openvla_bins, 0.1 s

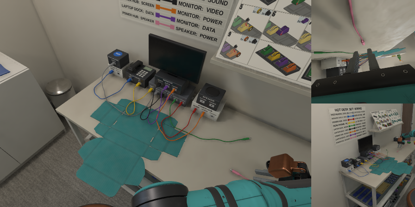R 392 278 672, -66 12 74, -54 61 -58, 23. Camera 1555, 3 -68 -73

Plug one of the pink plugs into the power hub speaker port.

121 127 134 128 128 128 54
